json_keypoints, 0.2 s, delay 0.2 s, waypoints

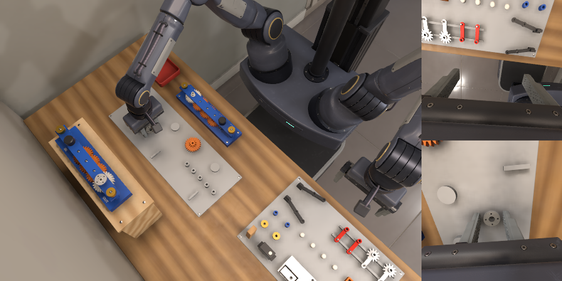R 556 -225 19, 1 0 -100, 100 -4 1, 38. L 342 354 170, 0 0 -100, 0 -100 0, 110. Base. Camera 722 279 990, -26 -32 -91, -71 70 -4
{"right": {"points": [555.2, -224.6, 139.4, 527.1, -223.5, 19.3, 584.9, -225.9, 19.6]}, "left": {"points": [342.5, 354.6, 289.7, 342.2, 289.5, 169.8, 342.2, 419.5, 169.7]}, "base": [0.0, 0.0, 0.000]}

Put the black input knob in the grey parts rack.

{"right": {"points": [555.1, -224.8, 159.4, 527.1, -223.5, 39.2, 584.9, -225.8, 39.7]}, "left": {"points": [342.4, 355.3, 289.3, 342.3, 290.2, 169.4, 342.3, 420.2, 169.3]}, "base": [-0.1, -0.3, 0.000]}
